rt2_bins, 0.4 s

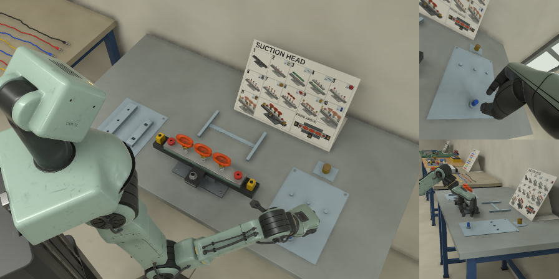R 548 -90 91, 0 0 -100, 99 11 0, 13, tips 19 34 149, 20 78 150, 8 53 90, -14 48 79. Base. Camera 104 -464 1326, 24 54 -81, 89 -45 -4

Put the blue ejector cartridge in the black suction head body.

0 128 131 120 128 128 128 227 128 128 128 128 128 128 128 128 128 128 128 128 128 128 128
